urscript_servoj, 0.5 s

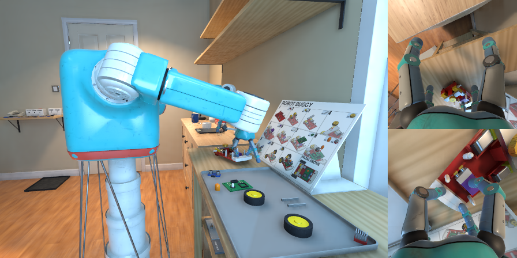R joints 71 19 -63 73 74 -86 51, 491 -13 851, -2 14 -99, 98 21 1, 39, tips 0 -25 122, 46 0 123, 0 27 123, -93 0 111. L joints 76 49 -70 77 -93 87 58, 550 258 913, 0 0 -100, 96 27 0, 126, tips 0 73 123, 72 0 123, 0 -73 123, -72 0 123. Torso joints 430. Base. Camera 63 -761 1111, 27 95 -17, 96 -27 -1
servoj([1.2434, 0.3269, -1.0954, 1.2682, 1.2906, -1.4934, 0.8905]) # right
rq_move(177) # right
set_thumb([0.000, -0.025, 0.122]) # right
set_index([0.046, 0.000, 0.123]) # right
set_middle([0.000, 0.027, 0.123]) # right
set_ring([-0.093, 0.000, 0.111]) # right
servoj([1.3324, 0.8611, -1.2142, 1.3431, -1.6147, 1.5194, 1.0170]) # left
rq_move(0) # left
set_thumb([0.000, 0.073, 0.123]) # left
set_index([0.072, 0.000, 0.123]) # left
set_middle([0.000, -0.073, 0.123]) # left
set_ring([-0.072, 0.000, 0.123]) # left
set_torso([0.430])
set_base([0.000, 0.000, 0.0000])

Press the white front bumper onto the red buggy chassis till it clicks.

servoj([1.2443, 0.3198, -1.1033, 1.2591, 1.2884, -1.4999, 0.8902]) # right
rq_move(167) # right
set_thumb([0.000, -0.030, 0.125]) # right
set_middle([0.000, 0.027, 0.124]) # right
set_ring([-0.092, 0.000, 0.111]) # right
servoj([1.3327, 0.8599, -1.2145, 1.3407, -1.6144, 1.5199, 1.0159]) # left
set_ring([-0.073, 0.000, 0.123]) # left
set_base([0.000, 0.000, 0.0004])
